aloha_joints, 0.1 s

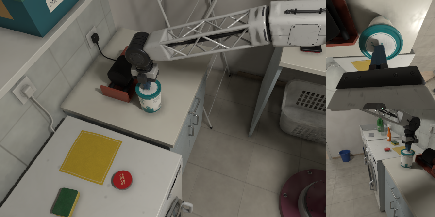R joints -7 38 7 68 0 67 90, 1085 123 153, 0 0 -100, -99 -11 0, 0. Camera 717 709 957, 27 -50 -82, -92 -38 -6
[-0.116, 0.656, 0.121, 1.190, -0.001, 1.177, 1.572, 0.00]

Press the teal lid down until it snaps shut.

[-0.116, 0.661, 0.125, 1.190, -0.001, 1.167, 1.572, 0.00]
